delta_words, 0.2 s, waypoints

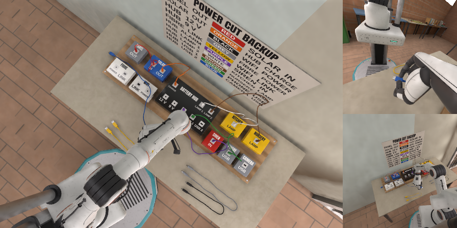R -102 1228 1, -1 94 -34, -100 -2 -4, 2, tips 25 50 154, 26 83 156, 9 64 88, -14 61 79, -31 59 72. Base. Camera 1277, 0 99 15, 100 0 0

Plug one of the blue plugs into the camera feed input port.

R up 1 away 1 tipaway 0 close 1t500504499i500496498m500500500r500500499l501500500
